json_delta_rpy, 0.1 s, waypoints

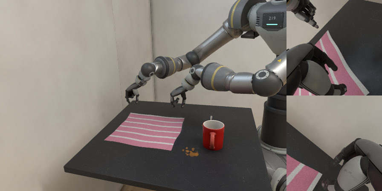R 649 -426 75, -1 0 -100, 68 -73 0, 17, tips 12 19 104, 13 60 106, 5 36 63, -8 34 56, -18 33 50. L 480 -243 75, 0 0 -100, -68 73 1, 17, tips 12 -18 104, 13 -60 105, 5 -36 62, -8 -34 56, -18 -33 50. Camera 1057 622 505, -39 -86 -33, -90 43 -6

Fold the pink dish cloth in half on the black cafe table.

{"right": {"position": {"x": 0.0, "y": 0.0, "z": -20.0}, "thumb": {"thumb_x": -0.2, "thumb_y": -0.2, "thumb_z": 0.0}, "index": {"index_x": -0.3, "index_y": -0.2, "index_z": -0.4}, "middle": {"middle_x": -0.1, "middle_y": 0.5, "middle_z": -0.4}, "ring": {"ring_x": 0.0, "ring_y": 0.1, "ring_z": -0.1}, "little": {"little_x": 0.0, "little_y": 0.1, "little_z": -0.5}}, "left": {"position": {"x": 0.0, "y": 0.0, "z": -20.0}, "rotation": {"roll": -0.4, "pitch": -0.1, "yaw": 0.4}, "grip": 0.22, "thumb": {"thumb_x": 0.1, "thumb_y": 0.0, "thumb_z": 0.0}, "index": {"index_x": -0.1, "index_y": -0.6, "index_z": -0.3}, "middle": {"middle_x": -0.1, "middle_y": -0.6, "middle_z": 0.3}, "ring": {"ring_x": -0.1, "ring_y": -0.1, "ring_z": -1.0}, "little": {"little_x": 0.3, "little_y": 0.2, "little_z": -0.2}}}
